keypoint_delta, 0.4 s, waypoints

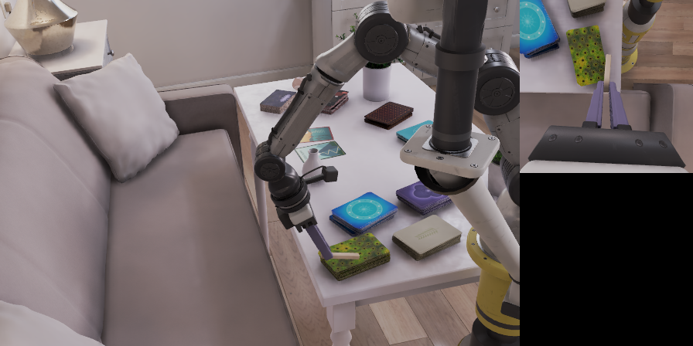R 72 729 894, 39 92 5, 13 0 -99, 10. Camera 811, -4 52 85, 100 8 0

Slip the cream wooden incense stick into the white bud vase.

R552431623403519478397519497
